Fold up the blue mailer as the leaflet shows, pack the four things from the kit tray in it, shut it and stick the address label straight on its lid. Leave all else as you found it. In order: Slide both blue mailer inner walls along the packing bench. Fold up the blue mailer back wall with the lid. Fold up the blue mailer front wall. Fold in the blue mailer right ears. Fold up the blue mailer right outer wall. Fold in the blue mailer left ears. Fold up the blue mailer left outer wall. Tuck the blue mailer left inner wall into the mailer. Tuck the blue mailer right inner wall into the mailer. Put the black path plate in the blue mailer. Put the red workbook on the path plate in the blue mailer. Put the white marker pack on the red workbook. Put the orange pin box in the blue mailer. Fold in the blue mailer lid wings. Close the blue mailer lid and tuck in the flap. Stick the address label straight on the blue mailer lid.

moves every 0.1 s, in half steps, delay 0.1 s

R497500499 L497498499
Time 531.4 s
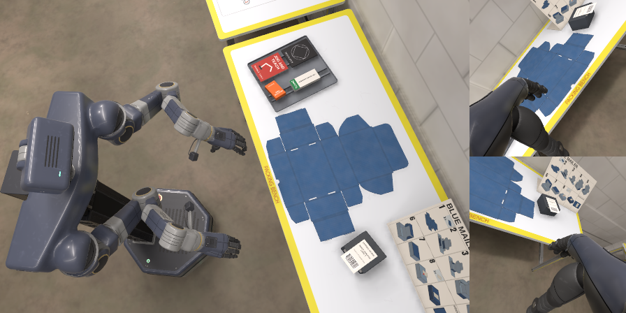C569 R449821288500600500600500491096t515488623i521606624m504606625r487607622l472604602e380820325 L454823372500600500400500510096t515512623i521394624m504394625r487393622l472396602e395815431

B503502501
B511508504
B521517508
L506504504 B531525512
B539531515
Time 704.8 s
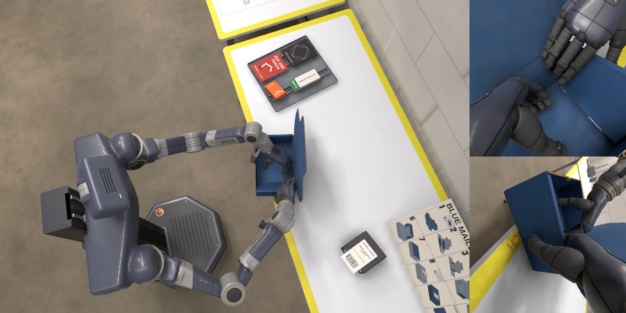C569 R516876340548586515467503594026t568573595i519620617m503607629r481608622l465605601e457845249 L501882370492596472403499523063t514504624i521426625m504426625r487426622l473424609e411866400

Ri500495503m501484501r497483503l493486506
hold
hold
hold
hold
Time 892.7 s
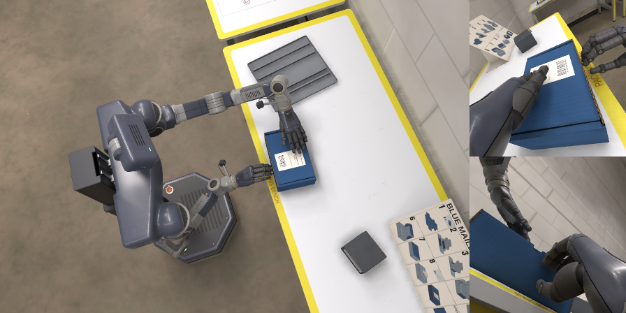C569 R491875369594529519529404505024t515527625i521566625m504566625r487567622l472568609e389894294 L510869404489598482454511588027t556396574i526359601m504349605r482355597l460377585e437852439

L455512491r500499499e469536515
Ri499500501 L446508486m501499499r501499499
L445508487m501500500r501500500
L446506486502500504500i500501500m502500500r501501501
L446504486502498504500i501497496
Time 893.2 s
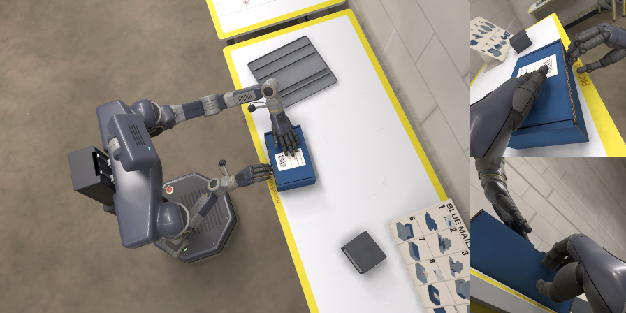C569 R491875369594529519529404506024t515527625i521567626m504566625r487567622l472568609e389894294 L501872402491598481454513588029t556396574i526359600m503345600r482352594l460377585e429862442

L444504485504496503500m502501500r500501501
L448500485m501501500r500502502
Ri501500499 L467472492502498504500m501501500r500503503
L485446501m501501499r501504504
L496456500i500501500m500498497r500501501
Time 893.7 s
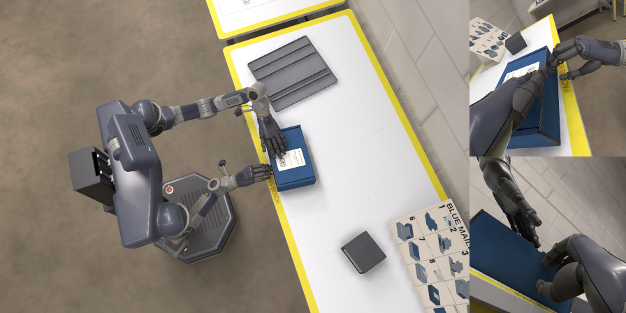C569 R491875369594529519529404506024t515527625i521566626m504566625r487567622l472568609e389894294 L489870399491598481450512586028t556396574i527359600m505347603r482355597l460377585e423869442

L497484499500502500500i500498497
L497498499i500497496r500499499
Ri499500501
hold
hold
R470476479t500492500i500509500m500509500r500508500l500509500e463486487 L484470526500496500500e495486521
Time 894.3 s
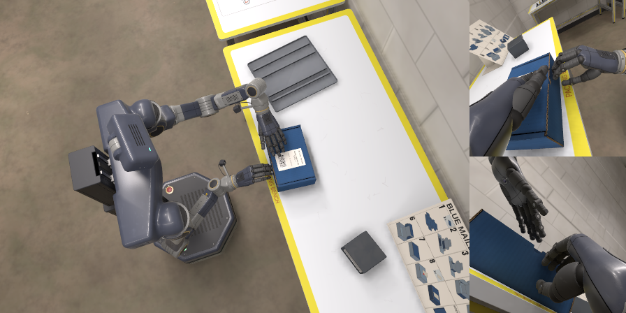C569 R491875369594529519529404506024t515527625i521566626m504566625r487567622l472568609e389894294 L488865400490598482451511586027t556396574i526360601m505348605r483356598l460377585e425866443

R443454457t500484500i500517500m500515500r500512500l500515500 L468444553500492500500e482468554
R451440442t500482500i500518500m500516500r500517500l500518500 L456442564500488500500e465462573
R476434434m500512500r500513500 L451454569500486500500e449462577
R490432429 L451462573500486500500e440462572
R493432428 L451466573500486500500e435466563
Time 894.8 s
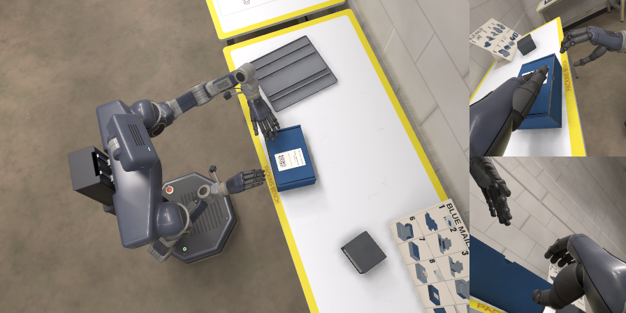C569 R482863357594530519529404506060t515509625i521585626m504584626r487584622l472588609e375887288 L480853413492598481444512582027t556396574i526360601m505348605r483356598l460377585e417858457

R491432428 L449466572501486502500e435468554
R491436433 L453468568501486502500e436464547
R495460458 L471480541e459474529
L490494512500498500500e487490509
hold
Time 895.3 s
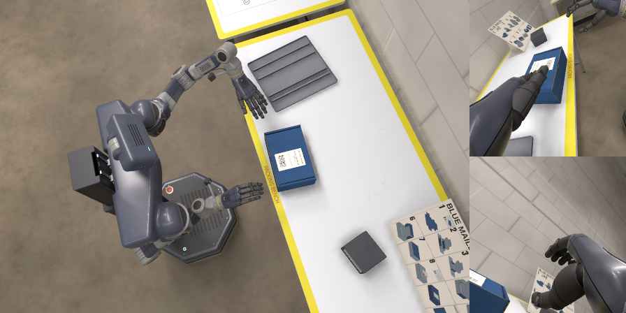C569 R480846340594530519529404506064t515507625i521586626m504586625r487587622l472589609e363879286 L468845431494598480434511575027t556396574i526360601m505348605r483356598l460377585e401850471

hold
hold
hold
L499498498
hold
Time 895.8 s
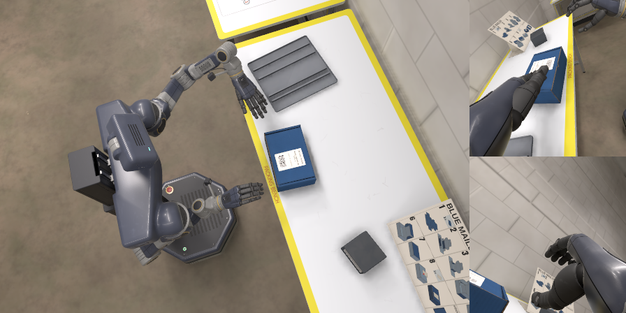C569 R480846340594529519529404506064t515507625i521586626m504586625r487587622l472589609e363879286 L468846432494598480434511575027t556396574i526360601m505348605r483356598l460377585e401850471

L499498498
hold
hold
hold
hold
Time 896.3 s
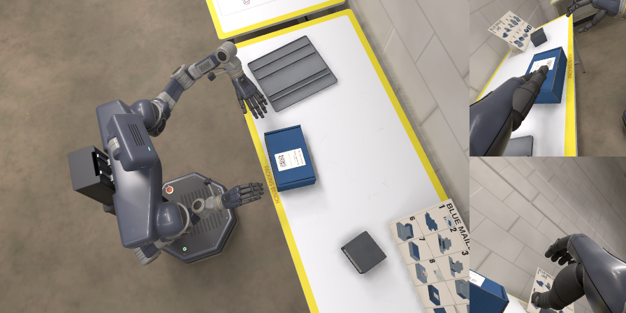C569 R480847340594529519529404506064t515507625i521586626m504586625r487587622l472589609e363879286 L469845432494598480434511574027t556396574i526360601m505348605r483356598l460377585e401850471

hold
